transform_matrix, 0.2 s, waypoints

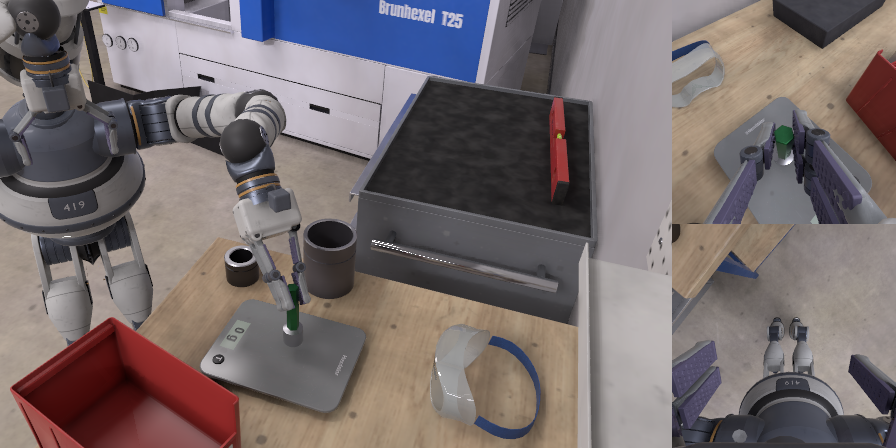R 280 25 210, 0 0 -100, 0 -100 0, 120. L 672 263 136, 70 3 -72, 5 -100 0, 17. Camera 1236 39 698, -72 37 -58, 43 90 3
right matrix: 1.000 -0.001 0.002 0.280 -0.001 -1.000 0.000 0.025 0.002 0.000 -1.000 0.210; gripper: 0.120
left matrix: 0.714 0.049 0.698 0.672 0.038 -0.999 0.032 0.263 0.699 0.004 -0.715 0.136; gripper: 0.017

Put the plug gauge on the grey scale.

right matrix: 1.000 -0.001 0.001 0.280 -0.001 -1.000 0.001 0.024 0.001 -0.001 -1.000 0.210
left matrix: 0.707 0.071 0.703 0.676 0.050 -0.997 0.051 0.267 0.705 0.000 -0.709 0.120; gripper: 0.000
